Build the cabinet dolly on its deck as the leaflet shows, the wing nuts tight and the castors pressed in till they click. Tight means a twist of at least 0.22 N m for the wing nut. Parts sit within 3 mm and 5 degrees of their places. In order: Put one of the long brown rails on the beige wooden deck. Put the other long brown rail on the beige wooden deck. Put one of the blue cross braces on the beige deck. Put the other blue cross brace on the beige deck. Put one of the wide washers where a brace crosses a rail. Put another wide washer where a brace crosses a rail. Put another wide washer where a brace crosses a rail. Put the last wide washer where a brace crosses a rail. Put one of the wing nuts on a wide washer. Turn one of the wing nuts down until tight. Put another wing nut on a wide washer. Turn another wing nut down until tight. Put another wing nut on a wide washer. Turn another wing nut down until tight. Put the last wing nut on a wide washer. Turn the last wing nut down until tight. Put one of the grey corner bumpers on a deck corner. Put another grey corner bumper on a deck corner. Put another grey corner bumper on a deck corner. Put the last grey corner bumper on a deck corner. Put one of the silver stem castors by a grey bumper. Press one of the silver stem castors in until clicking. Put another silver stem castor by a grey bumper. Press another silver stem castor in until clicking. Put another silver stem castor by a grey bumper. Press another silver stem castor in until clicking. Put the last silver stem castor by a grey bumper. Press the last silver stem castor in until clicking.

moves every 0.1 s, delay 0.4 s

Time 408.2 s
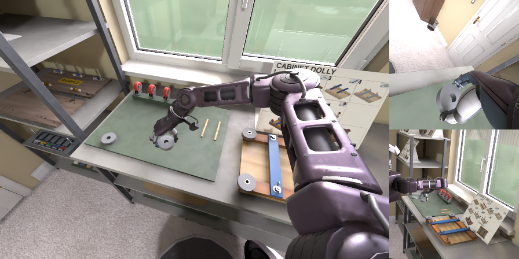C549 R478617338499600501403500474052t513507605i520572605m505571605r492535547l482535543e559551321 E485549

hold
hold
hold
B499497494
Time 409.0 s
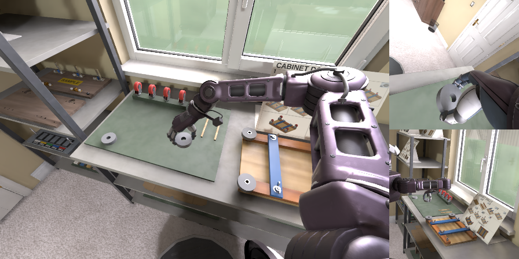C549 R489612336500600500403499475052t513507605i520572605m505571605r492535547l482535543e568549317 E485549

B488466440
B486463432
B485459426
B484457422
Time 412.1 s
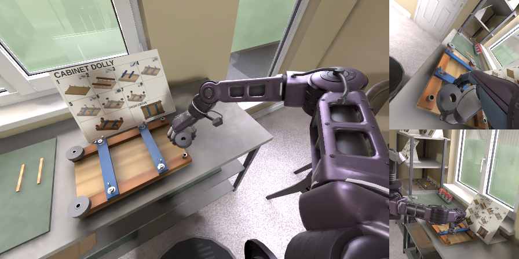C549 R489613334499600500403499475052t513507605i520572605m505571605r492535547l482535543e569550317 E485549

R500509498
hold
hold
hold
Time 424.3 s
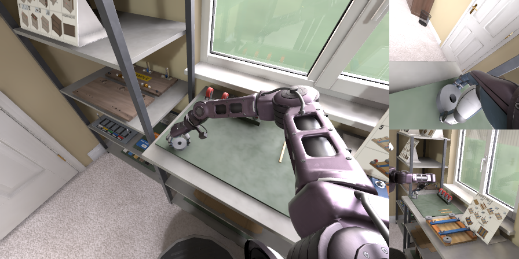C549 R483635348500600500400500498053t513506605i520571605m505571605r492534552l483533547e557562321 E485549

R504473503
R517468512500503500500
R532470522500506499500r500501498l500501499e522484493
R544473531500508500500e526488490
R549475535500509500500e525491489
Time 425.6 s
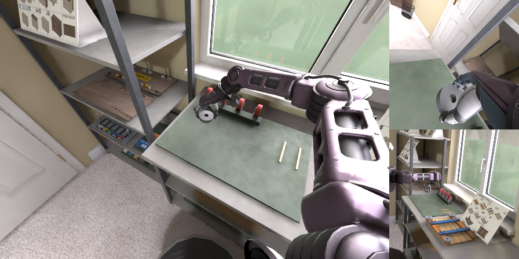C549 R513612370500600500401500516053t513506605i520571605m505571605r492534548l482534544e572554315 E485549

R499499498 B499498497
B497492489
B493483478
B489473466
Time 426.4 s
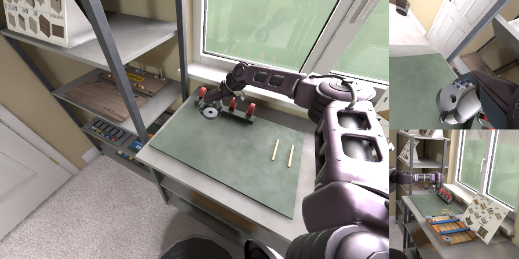C549 R515612371500600500402500518053t513506605i520571605m505571605r492534548l482534544e574553315 E485549

B473443424
B472440420
B471439418
B471439419
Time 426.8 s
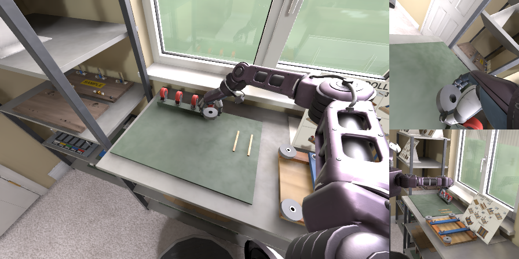C549 R515612371499600500402500518053t513506605i520571605m505571605r492534548l482534544e573553314 E485549

B472440420
B474444426
B476448431
B480455440
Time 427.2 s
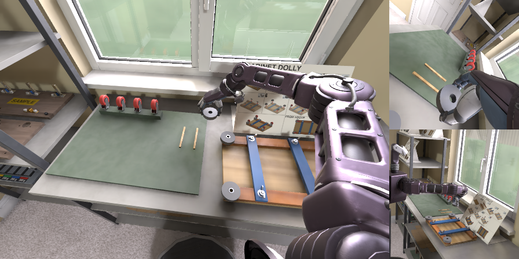C549 R515612371500600500402500518053t513506605i520571605m505571605r492534548l482534544e573553314 E485549

B483462448
R498499499500500499500 B487469459
B491478471
B495487483
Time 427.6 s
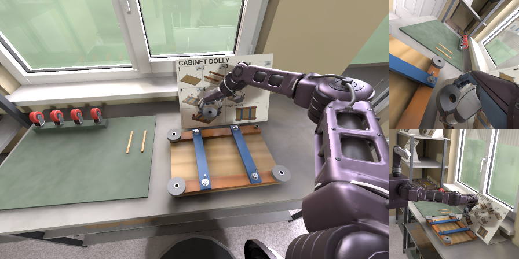C549 R514612371499600500402499518053t513506605i520571605m505571605r492534548l482534544e571554315 E485549

R498500500
hold
hold
hold
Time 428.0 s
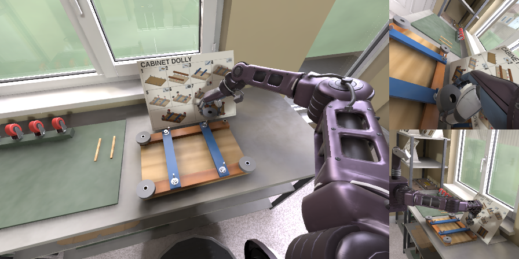C549 R514612371500600500402500518053t513506605i520571605m505571605r492534548l482534544e571553315 E485549

hold
R510499506500502500500
R519499514500503500500
R528499521500504500500
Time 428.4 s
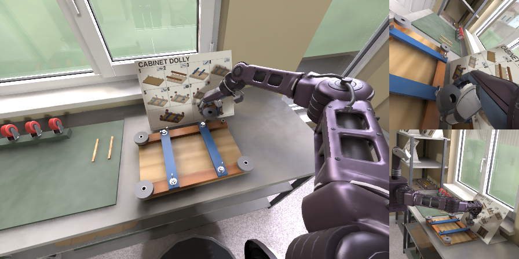C549 R515612371500600500402500518053t513506605i520571605m505571605r492534548l482534544e572553315 E485549

R532499523501505500500
R527500519501505500500
R518499513
R508499506500501499500
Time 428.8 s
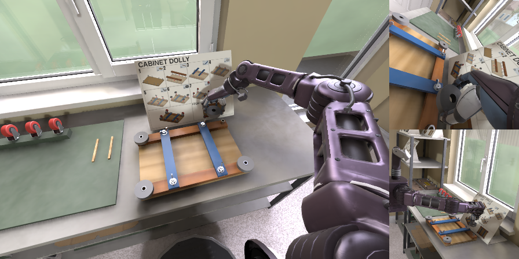C549 R522612376500600500402500521053t513506605i520571605m505571605r492534548l482534544e572555315 E485549

R502499501
R500499499
hold
hold
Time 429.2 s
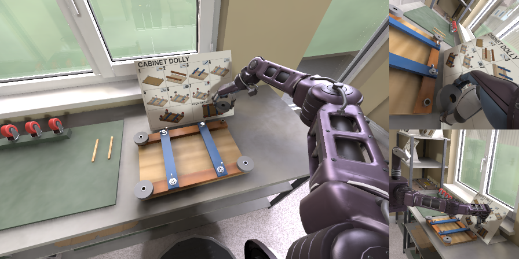C549 R530612383500600500403500525053t513506605i520571605m505571605r492534548l482534544e570557316 E485549

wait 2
R499505490
R499512482e518501490
R500517478e519501489
R500518481500501501500
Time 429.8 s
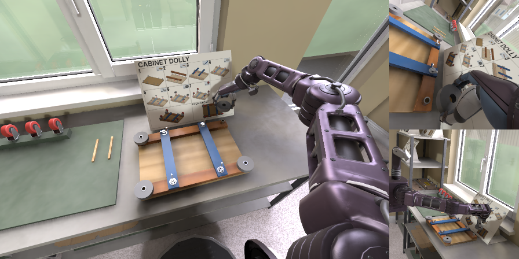C549 R530612383500600500403500526053t513506605i520571605m505571605r492534548l482534544e570557316 E485549

R499519488
R499517495500500500500
R499509499
hold
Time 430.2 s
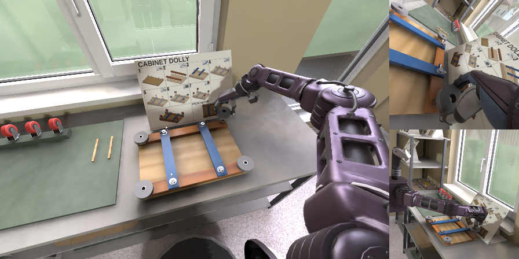C549 R530618376500600500403500526053t513506605i520571605m505571605r492534548l482534544e576558312 E485549

hold
hold
hold
R499500499
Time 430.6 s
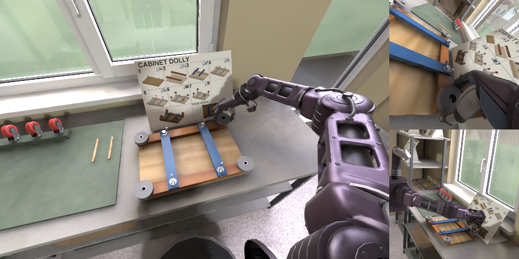C549 R530623375500600500403500526053t513506605i520571605m505571605r492534548l482534544e577560312 E485549

R499502499
R499504499
R499504499
R500505499
R500505499
R499504499
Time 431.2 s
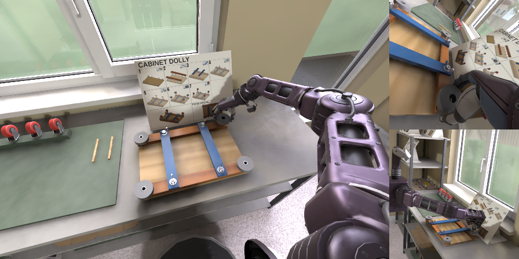C549 R530624375500600500403500526053t513506605i520571605m505571605r492534548l482534544e576561312 E485549

R499504499
R499504499
R500504499
R500503499
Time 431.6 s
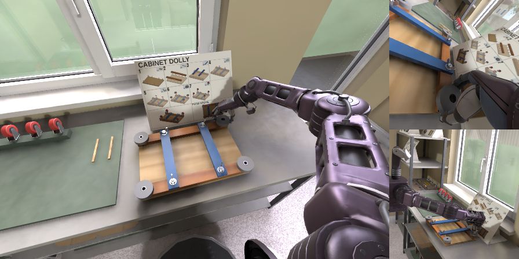C549 R530626375500600500403500526053t513506605i520571605m505571605r492534548l482534544e576562312 E485549

hold
hold
R499500499t500513499i499494499m500494499r500501500
Rt501500500i500499500m500499500r500500499
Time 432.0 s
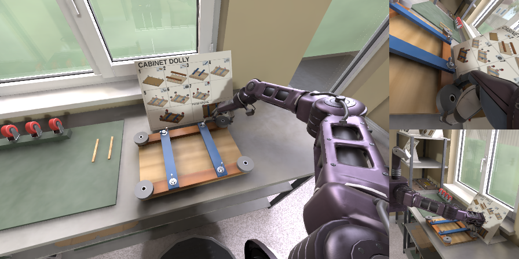C549 R530628375500600500403500526053t513506605i520571605m505571605r492534548l482534544e575563312 E485549

Rt500498500i500502500m500502500r500499500
Rt500496500i500504500m500504500r500499500
Rt500494500i500508500m500509500r500500502l500500501
Rt500494500r500500503l500499503
Rt500498500m500505500r500501504l500499502
Rm500501500r500500504l500499505
Rt500502500r500499503
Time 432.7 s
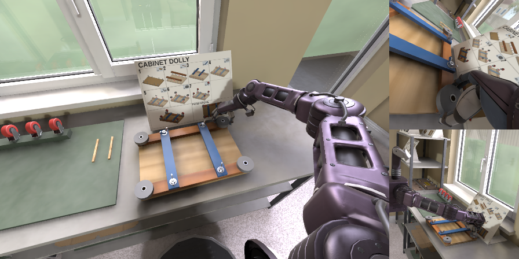C549 R530629375500600500403500526059t513502605i520574605m505574605r492534548l482534544e575563313 E485549

Rr500499503
hold
hold
R499489499r500501501
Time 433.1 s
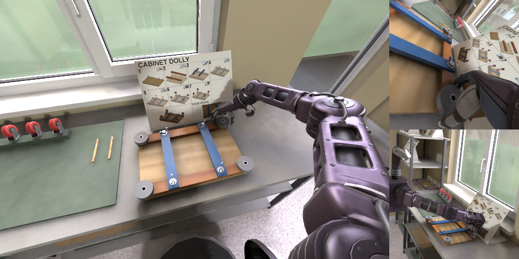C549 R530629375500600500403500526069t513498605i520580605m505580605r492534552l482533548e575563313 E485549

R499480499
R500477498
R500481498
R499489499
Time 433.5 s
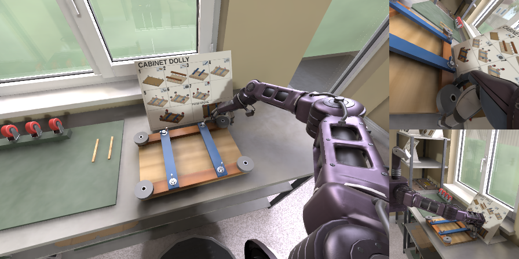C549 R530627375500600500403500526068t513499605i520580605m505580605r492533555l482533550e576563312 E485549

hold
hold
hold
hold
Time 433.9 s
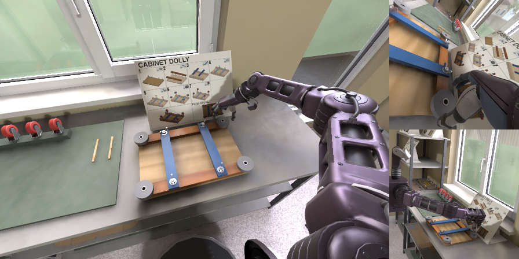C549 R530620375500600500403500526068t513499605i520580605m505580605r492534555l482533550e577559312 E485549

Rt500499500i500502500r500500501
Rt500496500i499505500m500503500r500498510l501498505
Rt500493499i498506500m499506500r498509534l501501522
Rt500492499i498506500m498509500r496537546l498520539
Rt500494499i499505499r497552536l493550533
Rr499544515l493551516
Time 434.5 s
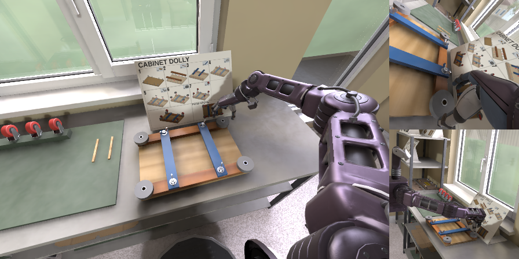C549 R530620375500600500403500526071t513498605i520582605m505580605r492533557l482532551e577559312 E485549

Rr501527500l497534500
Rm500501500r501512498l500514495
R500497499t500505501i499495501m500494500r500497499l501492503
R500486499t500511501i499488501m500488500r500489500l500494503e502491500
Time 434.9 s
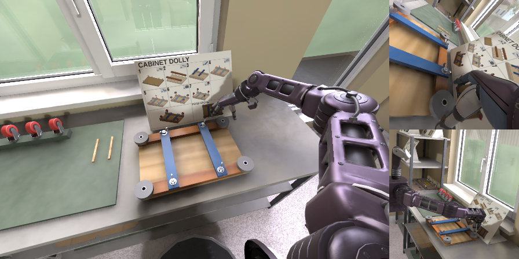C549 R530620375500600500403500526081t513490603i518588605m503589605r489578604l477572592e577559312 E485549

R500475499t500515501i500487501r500489500e504485498
R499472498t500512500i500488500m500488500r500489500l500495501e503485500
R499477498t500504500i500499500m500499500r500496500l500498501
R499487499t500517499i500491500m500494499r500495500l500497500
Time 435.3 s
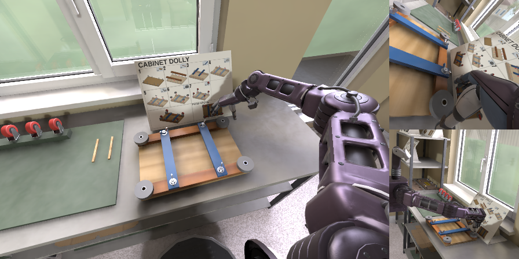C549 R530618375500600500403500526077t513495604i517583605m503584605r489582602l477577591e577558312 E485549

Rt500505500i500498500m500499500l500499500
Rt501519498i500490500m500494500
Rt500495500i500501500m500498500
Ri500501500m500498500
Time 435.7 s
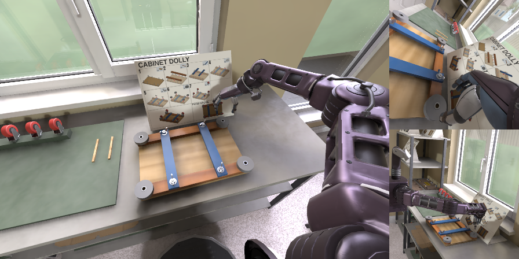C549 R530609375500600500404500526055t513507605i517574606m503575605r489573602l477574592e579553311 E485549

B501506505
B503515514
B505527524
Rt500499500 B507537533
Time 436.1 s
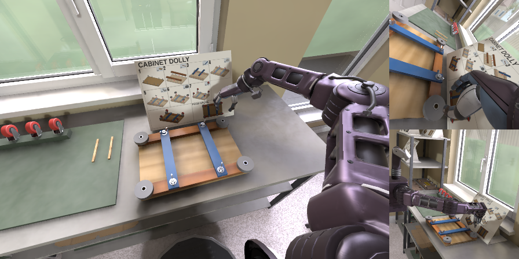C549 R530609375500600500403500526044t513513604i518569606m503571605r489571602l477573592e579553311 E485549

B509547541
B510555549
B511561554
B511565558
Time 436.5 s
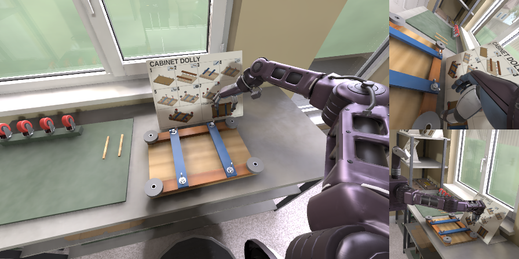C549 R529609374500600500403500526049t513509604i518570606m503571605r489571602l477573592e577553311 E485549

B512569561
B511570562
B511568560
B511564557
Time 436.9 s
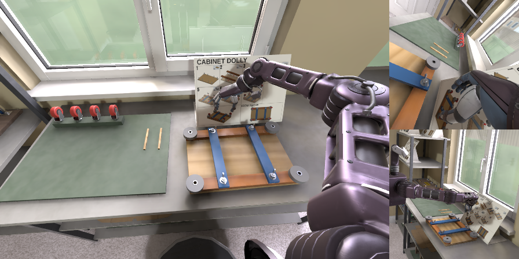C549 R529609374500600500403500526050t513508605i518570606m503571605r489571602l477573592e578553311 E485549

B510559553
B509551546
B508543538
B507533530
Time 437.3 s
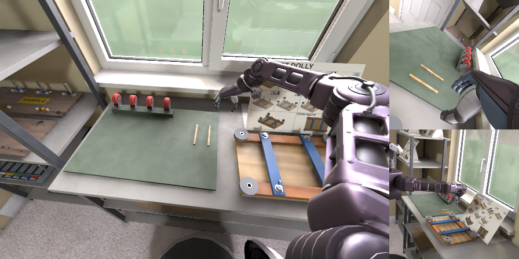C549 R530609374500600500403500526050t513508604i518570606m503571605r489571602l477573592e579553311 E485549

B505523521
B502511510
hold
hold
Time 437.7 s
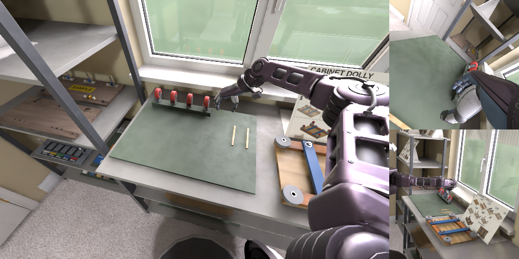C549 R531609374500600500403500526050t513508604i518571606m503571605r489571602l477573592e580553311 E485549

hold
hold
hold
hold
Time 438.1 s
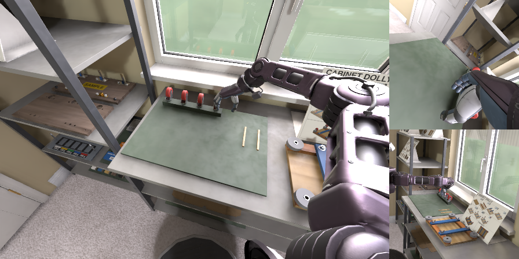C549 R530609375500600500403500526050t513508605i518571606m503571605r489571602l477573592e578553311 E485549

hold
R497499508505500499500
R494499519510500497500
R490499530516500495500
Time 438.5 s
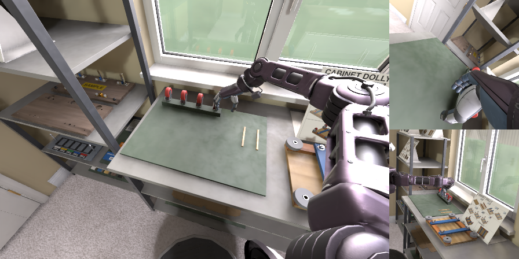C549 R530609375500600500403500526050t513508605i518571606m503571605r489571602l477573592e579553311 E485549

R488499537520500494500
R488499538521500495500
R490499534518501495500
R493500525514501496500e486501507
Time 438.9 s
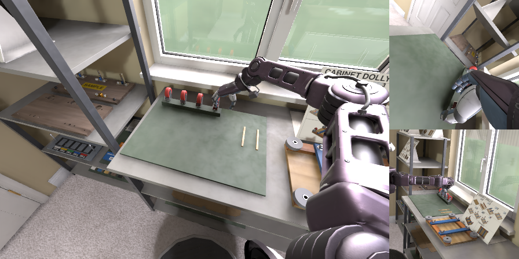C549 R528609382503599512403500526050t513508605i518571606m503571605r489571602l477573592e575553313 E485549

R495499517510500497500
R497498508506500499500
R499499502
R500500499501500500500
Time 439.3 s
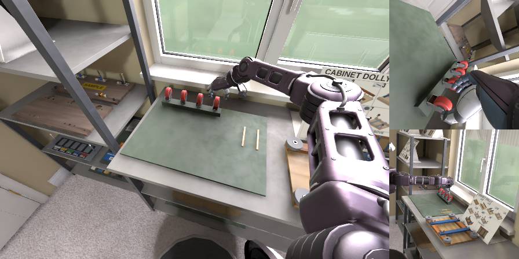C549 R524609397510593536404500527050t513508605i518571606m503571605r489571602l477573592e568555317 E485549

R499499499
R499499499
hold
hold
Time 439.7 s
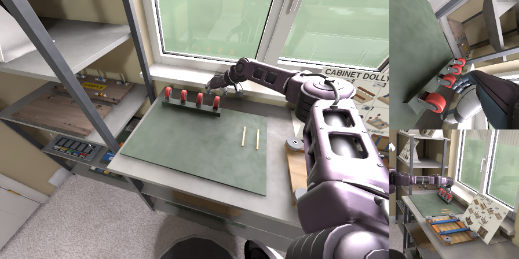C549 R524609400511591541404500527050t513508605i518571606m503571605r489571602l477573592e567555318 E485549

R501509500500502500500
R502519501500503500500
R502526501500503500500
R501528500
R500525499
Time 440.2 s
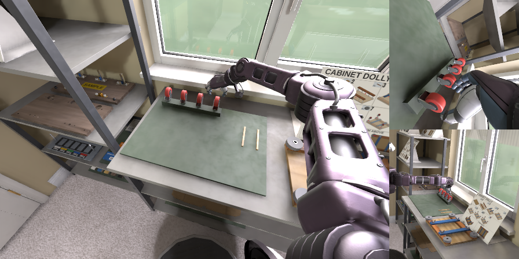C549 R524610400511591541404500527050t513508605i518571606m503571605r489571602l477573592e566556318 E485549

R499519499
R499514498
R499510498
R500506499
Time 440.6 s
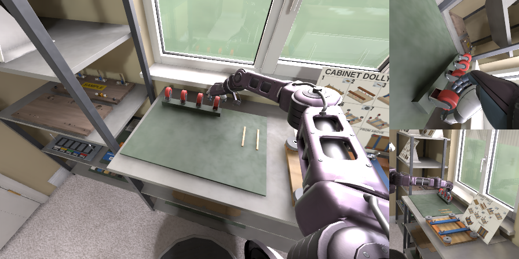C549 R525621400512591540405500530050t513508605i518571606m503571605r489571602l477573592e564562318 E485549

hold
hold
Rt500505500i500496500m500495500r500495500l500495500
hold
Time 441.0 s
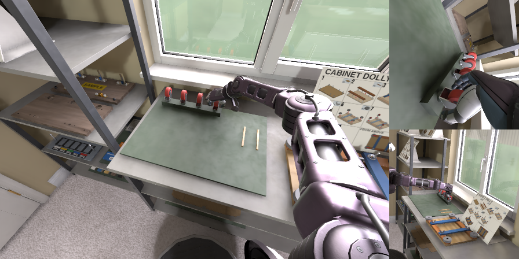C549 R525626400512591540405500530050t513508605i518571606m503571605r489571602l477573592e563566318 E485549

R500499499500501500500t500505500i500496500m500495500r500495500
Rt500504500i500495500m500495500r500495500l500496500
Rt500504500i500495500m500495500r500495500l500495500
Rt500504500i500494500m500495500r500495500
Rt500504500i500494500m500495500r500494500l500496500
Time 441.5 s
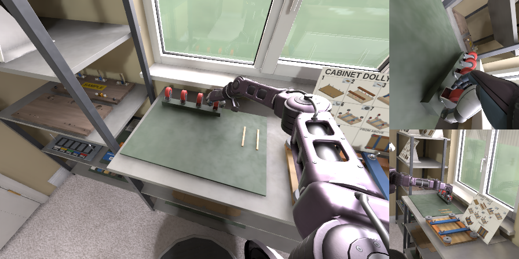C549 R525626400512591540405500530042t513512605i517567606m503567605r489567602l477568592e563566318 E485549

Rt500504500i500494500m500495500r500494500l500495500
Rt500504500i500494500m500495500r500494500l500495500
Rt500504500i500493500m500495500r500494500l500495500
Rt499500500i500497500m500499500r500494500l500494500
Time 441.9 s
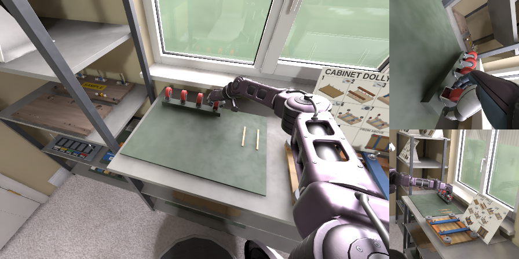C549 R525626400512591540405500531032t513516605i517561606m503561605r490561602l477563592e563566318 E485549

Rt500510498i500493498m500498499l500494500
Rt501521494i500489496m500495498
Rt503528490i500485494m500493497r500496498
hold
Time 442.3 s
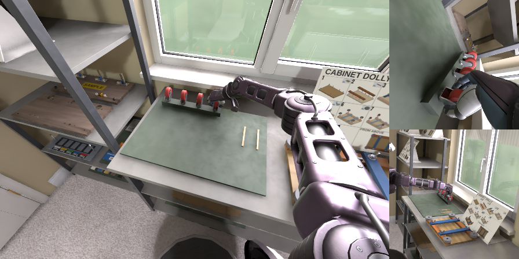C549 R525626400512591540405500531025t513519605i518557606m503557606r490554603l476558592e563566318 E485549

Rt502527490i499483494m500492497r501495498l500498500
Rr501496499
hold
hold
